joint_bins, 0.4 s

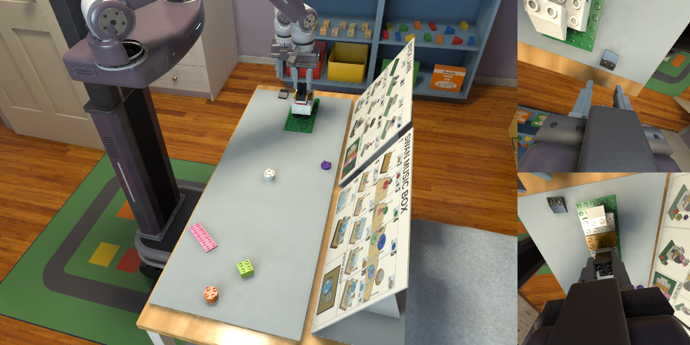R joints -42 69 14 56 -1 41 -49, 447 157 138, 1 -1 -100, 100 4 1, 31. L joints 21 56 23 104 0 -3 -101, 354 300 85, -1 0 -100, -99 -17 1, 40. Torso joints 830. Base. Camera 674 -967 873, -24 67 -70, 96 28 -6

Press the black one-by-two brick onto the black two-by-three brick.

128 128 128 128 128 128 128 0 128 128 128 128 128 128 128 108 128 128 128 128
